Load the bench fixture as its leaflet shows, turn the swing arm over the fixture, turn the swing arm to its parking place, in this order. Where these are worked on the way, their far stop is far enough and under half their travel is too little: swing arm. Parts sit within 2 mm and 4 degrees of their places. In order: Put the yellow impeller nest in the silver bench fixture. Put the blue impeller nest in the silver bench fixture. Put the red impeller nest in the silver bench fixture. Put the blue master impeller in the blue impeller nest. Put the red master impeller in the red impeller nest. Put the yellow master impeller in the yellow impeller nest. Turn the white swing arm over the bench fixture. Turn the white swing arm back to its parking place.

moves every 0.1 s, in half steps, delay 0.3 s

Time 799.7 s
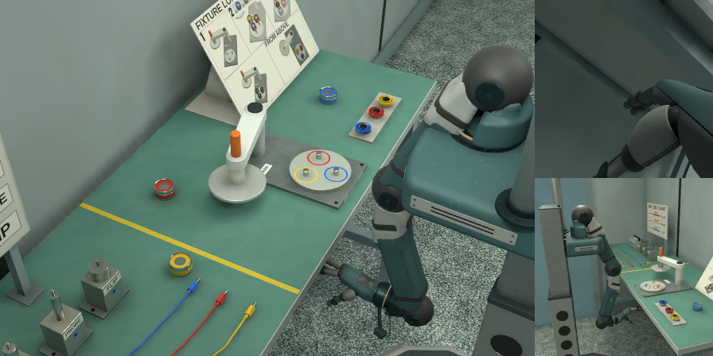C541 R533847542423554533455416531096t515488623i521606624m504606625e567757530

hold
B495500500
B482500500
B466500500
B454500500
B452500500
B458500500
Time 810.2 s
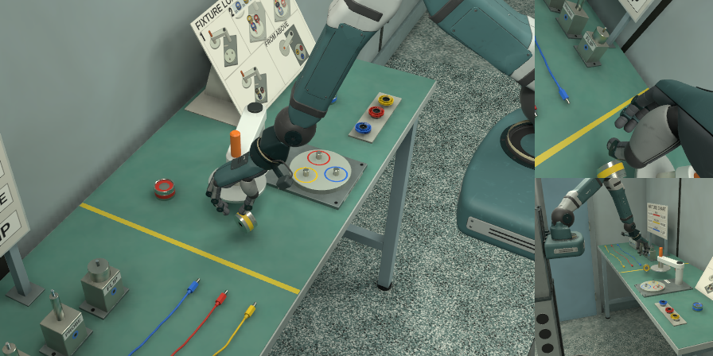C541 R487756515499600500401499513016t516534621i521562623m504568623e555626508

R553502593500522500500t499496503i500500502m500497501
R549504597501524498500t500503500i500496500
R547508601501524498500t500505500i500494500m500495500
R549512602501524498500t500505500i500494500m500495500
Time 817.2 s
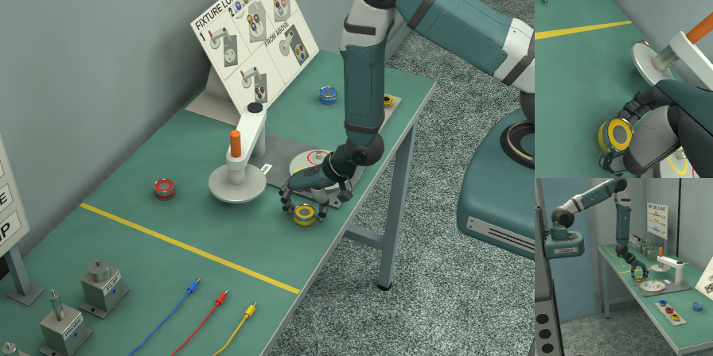C541 R521782538500600500408500539051t515514624i521580626m504581626e550641530

Rt500499500i500499500m500494500
Rt500505499i500496499m500498499
Rt501513498i500492498m500497498
Rt501520496i500488497m500496498
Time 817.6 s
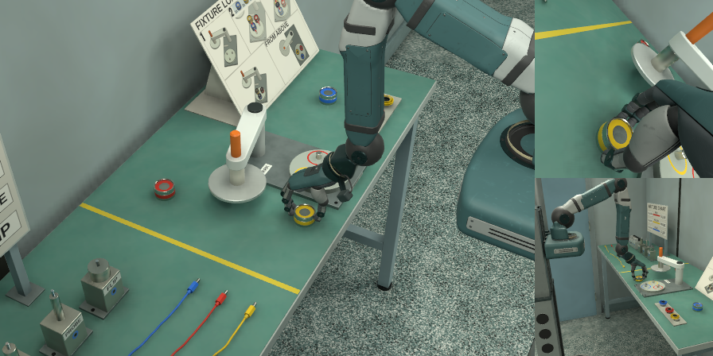C541 R521782538500600500408500539043t515517625i521575626m504574626e550641530

Rm500495498
Rt501519496i499488498m500494499
hold
hold
R500498500
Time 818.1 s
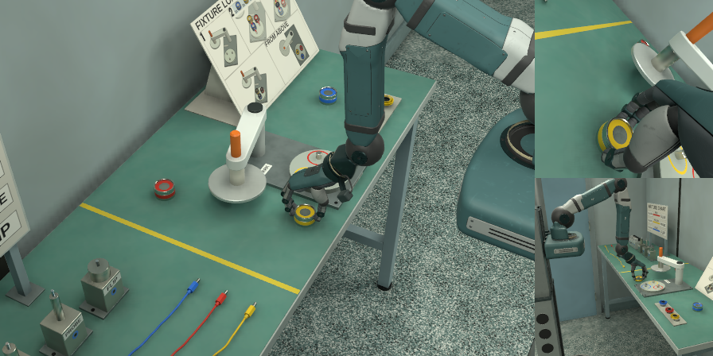C541 R521782538500600500408500539040t515519624i522574625m504573625e550641530

R500490500
R500476500
R502462501
R502448501
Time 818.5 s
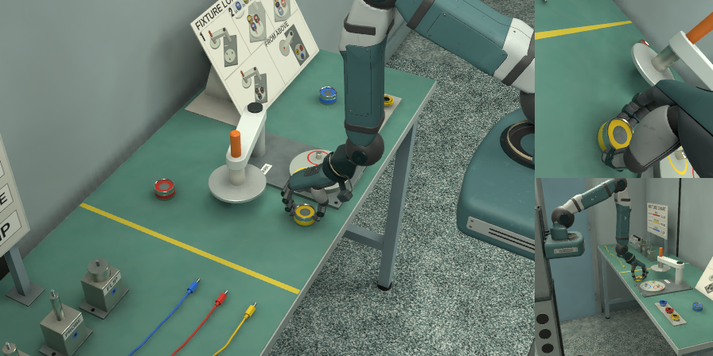C541 R521782538500600500408500539040t515519624i521574625m504573625e550641530

R502448501
R500468500
R500490500
hold
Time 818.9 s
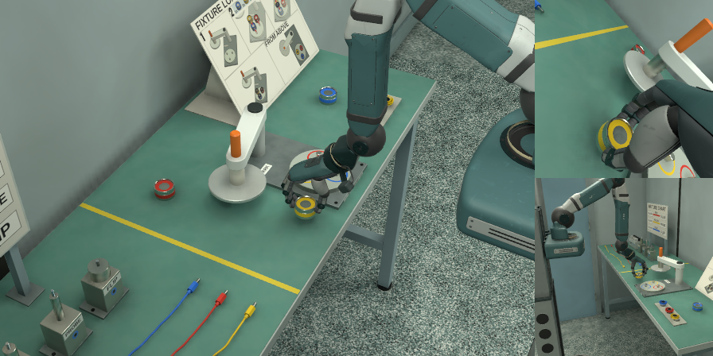C541 R521775538500600500408500539040t515519624i521574625m504573625e554634528

hold
R501482507500502500500
R500462518500504500500
R501450541500510500500
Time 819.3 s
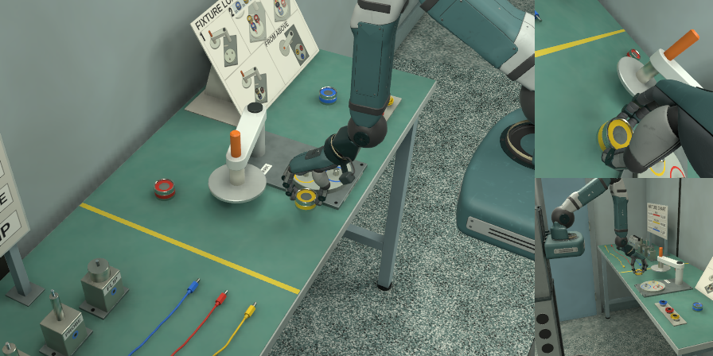C541 R521771538500600500408500539040t515519624i521574625m504573625e556630527

R505450565500516500500
R507464587500520500500
R506484598500522500500
R505512595500520500500
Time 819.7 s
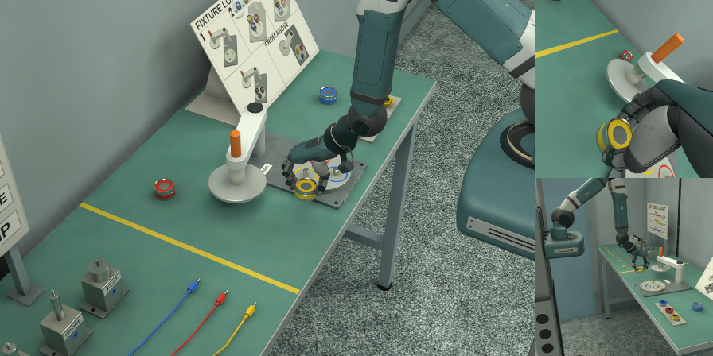C541 R521764542500600500409500542040t515519624i521574625m504573625e561625528

R505534581500516500500
R505542556500510500500
R501538532502506501500
R502522514502502501500
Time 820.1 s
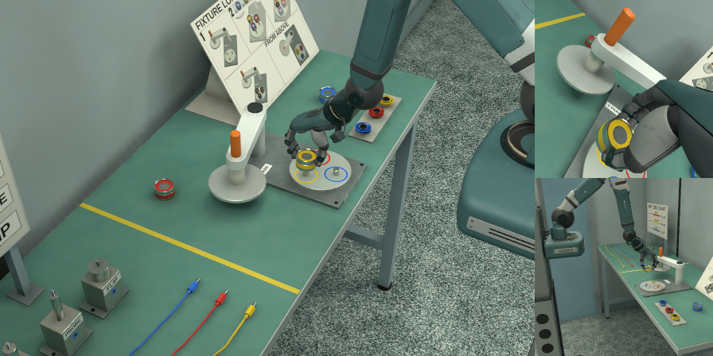C541 R522761561500600500417500555040t515519624i521574625m504573625e567623536

hold
R502500501
hold
R500502500
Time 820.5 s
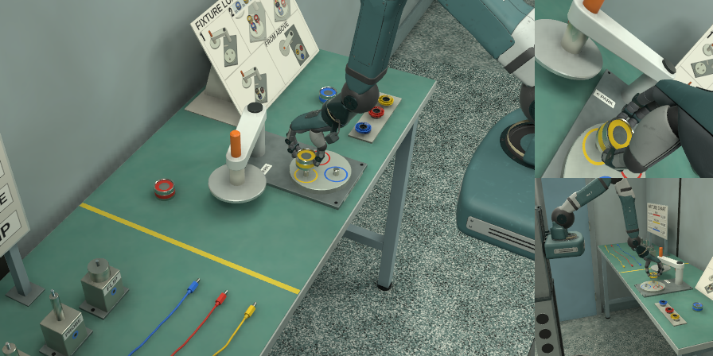C541 R522768569500600500420500560040t515519624i521574625m504573625e565630542

R500512500
R501522498
R501526498
R501524498
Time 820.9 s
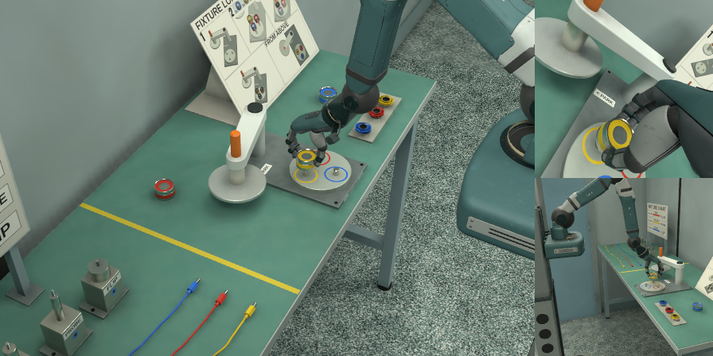C541 R523769569500600500420500560040t515519624i521574625m504573625e565630542

R501522498
R501520498
R500512500
hold
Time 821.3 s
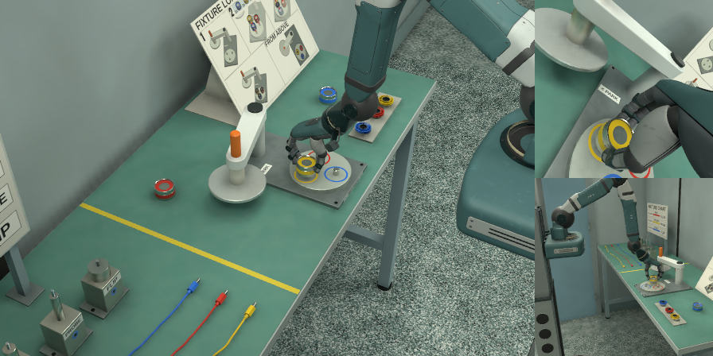C541 R523774569500600500420500560040t515519624i521574625m504573625e562636544

hold
hold
R500502500t501509499i500494499m500497499
Rt500501500i500500501m500499500
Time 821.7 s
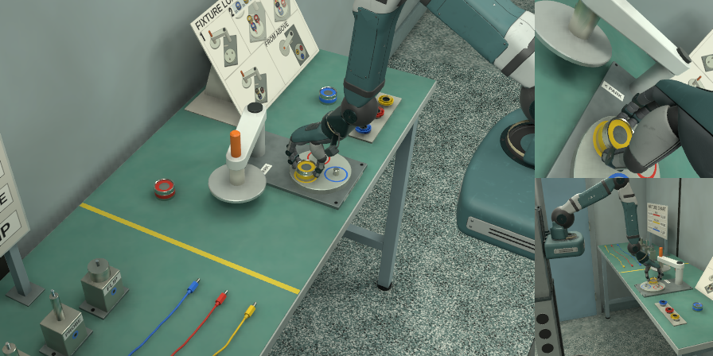C541 R523776568500600500420500560040t515519624i521574625m504573626e561637545

Rt500498500i500502500m500502500
Rt500496500i500504500m500504500
Rt500494500i500506499m500508500
Rt500494500
Rt500497500m501504500
hold
R500490500t500501500
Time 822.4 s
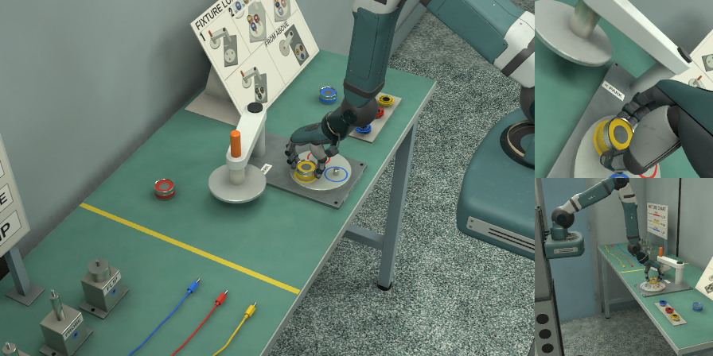C541 R523777568500600500420500560049t515515624i521579626m503578626e561637545

R502472501
R505464507500502500500
R508466520500504500500
R513472540500510500500
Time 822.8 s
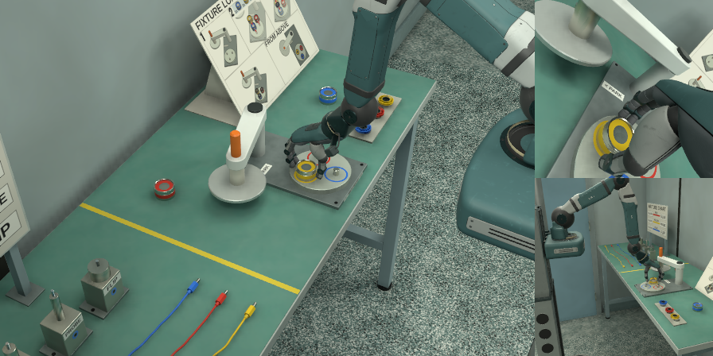C541 R523776568500600500420500560055t515512624i521582625m504582626e561637545

R519474568500516500500
R527474588500520500500
R531470597500520500500
R531470601500520500500
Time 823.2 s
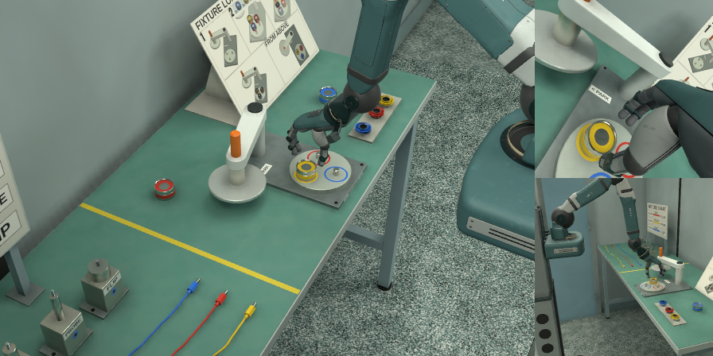C541 R525768575500600500423500564054t515512624i521582625m504582626e568630546

R528474607501520498500
R529482610501518498500
R526490610500518500500
R522500610502516501500
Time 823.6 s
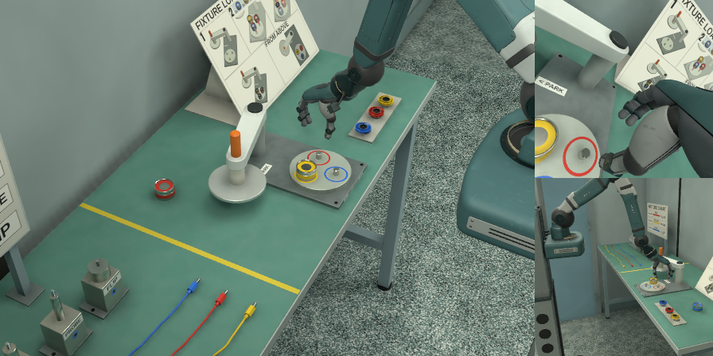C541 R530763592500600500432500574054t515512624i521582625m504582626e574628550

R518514608502514501500
R516528605500514500500
R517538603500512500500
R518542600502512501500
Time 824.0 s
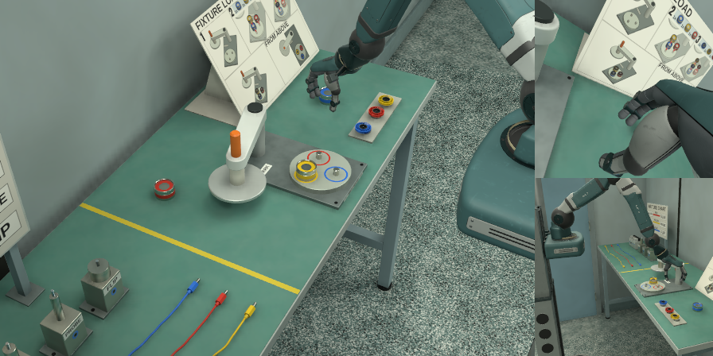C541 R535761615500600500442500582054t515512624i521582625m504582626e580632558

R521542594502510501500
R520538578502508501500
R515532557502506501500
R508520533502504501500
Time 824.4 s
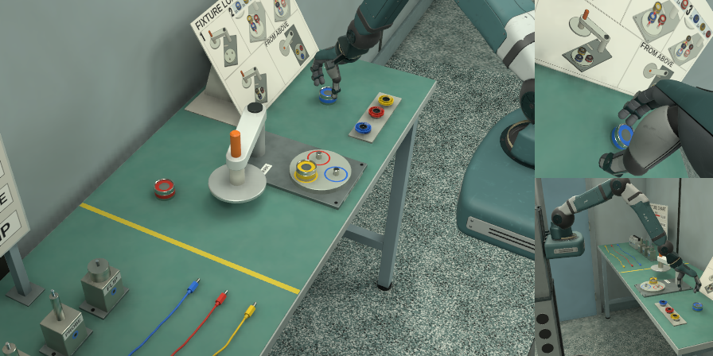C541 R538768637500600499451501587054t515512624i521582625m504582626e582645568

R504510513
hold
hold
hold
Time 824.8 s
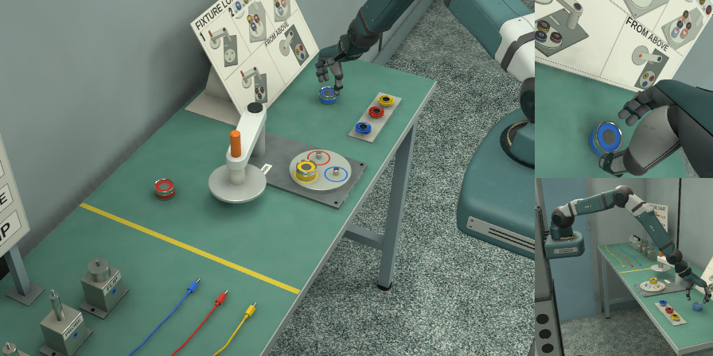C541 R541775650500600499455501589054t515512624i521582625m504582626e584656574

R496516500t500498500i500501500m500501499
R493534501
R495538502m500501500
R496532503
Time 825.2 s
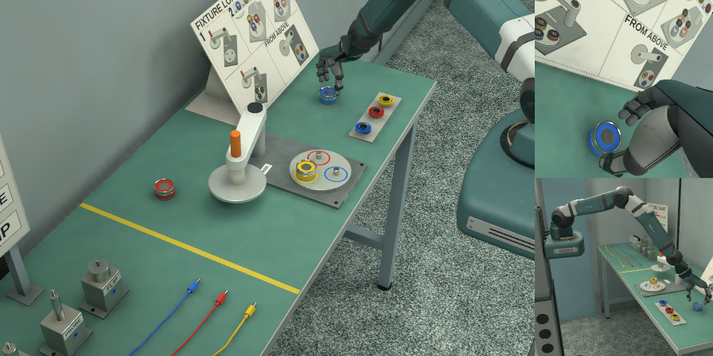C541 R541775650500600500455500589054t515512624i521582625m504582626e584656574

R500518500
hold
hold
hold
